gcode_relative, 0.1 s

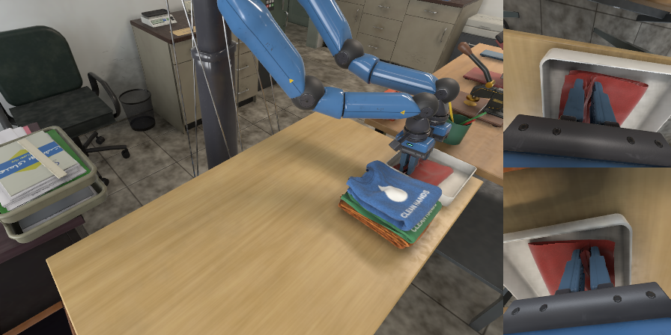R 629 -16 27, 15 3 -99, -93 34 -13, 14. L 664 83 29, 10 -10 -99, 94 -32 13, 15. Base. Camera 530 -877 650, -36 65 -66, 87 49 0

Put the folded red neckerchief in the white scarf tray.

T1 G91 G1 X-3.1 Y1.3 Z1.2 A0.4 B0.5 C0.0 S17.4
T2 G91 G1 X-2.6 Y1.6 Z-0.1 A0.2 B0.8 C-0.1 S15.2
